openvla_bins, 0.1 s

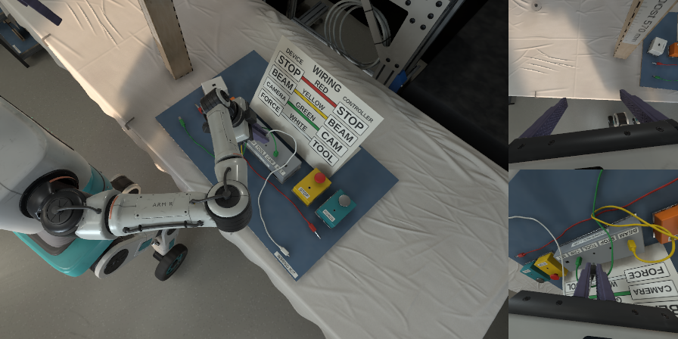R 33 -108 941, 52 25 82, -12 -93 35, 13. L -635 -473 834, 16 11 98, 83 53 -20, 128. Base. Camera 976, 0 -36 -93

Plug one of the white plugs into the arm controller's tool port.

128 130 132 128 129 127 0 128 128 128 128 128 128 255 128 128 128
